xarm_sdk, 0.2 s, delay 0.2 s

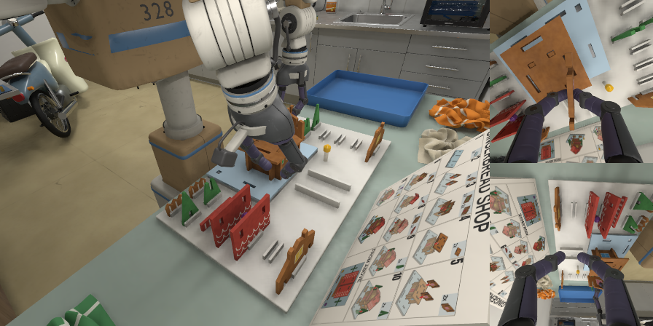R 474 -175 261, -1 34 -94, -100 0 1, 18, tips 0 -18 146, 0 17 146. L 331 120 179, -1 -3 -100, 42 91 -4, 1, tips 0 9 145, 0 -9 146. Base. Camera 654 -454 528, -52 60 -61, 78 62 -7
right.set_servo_cartesian([474.2, -175.2, 261.3, 179.6, 19.8, -90.2])
right.set_gripper_position(123)
right.move_thumb(0.0, -17.7, 145.6)
right.move_index(0.0, 17.1, 146.2)
left.set_servo_cartesian([330.9, 120.3, 178.6, -177.9, 0.2, 155.4])
left.set_gripper_position(9)
left.move_thumb(0.0, 8.6, 145.2)
left.move_index(0.0, -9.4, 145.9)
base.move(0.0, 0.0, 0.0)

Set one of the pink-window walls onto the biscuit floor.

right.set_servo_cartesian([474.7, -176.3, 261.8, 179.6, 19.8, -90.2])
right.set_gripper_position(127)
right.move_thumb(0.0, -17.3, 145.6)
right.move_index(0.0, 18.0, 146.3)
left.set_servo_cartesian([310.0, 59.9, 177.4, -177.5, 0.1, 171.6])
left.set_gripper_position(0)
left.move_thumb(0.0, -12.0, 133.4)
left.move_index(0.0, 22.6, 125.9)
